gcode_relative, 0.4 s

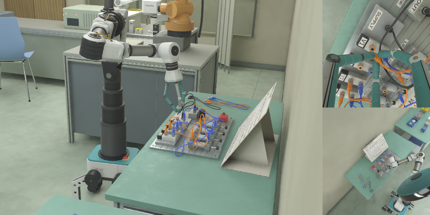R 450 -377 99, 19 -4 -98, 98 -9 19, 8, tips 0 -9 199, 10 4 200, -11 5 199. Base. Camera 684 -2142 787, -17 92 -36, 98 19 3

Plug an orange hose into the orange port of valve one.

G91 G1 X2.4 Y1.0 Z-13.8 A0.0 B0.0 C0.0 S0.0
